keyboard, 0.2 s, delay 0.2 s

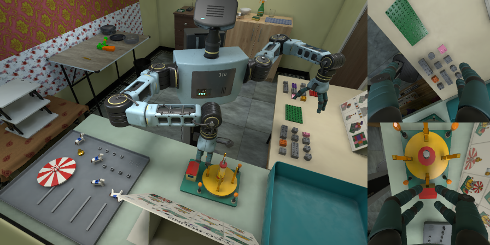R 89 629 460, -1 100 -2, -31 -2 -95, 22, tips 19 -19 131, 19 19 131, -19 19 131, -19 -19 131. L 641 598 784, -1 100 0, 54 0 -84, 112, tips 19 66 131, 19 -66 131, -19 -66 131, -19 66 131. Base. Camera 1575, 0 69 73, 100 -1 0

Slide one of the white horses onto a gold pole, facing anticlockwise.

R> a44 r1 s2 q2 x1
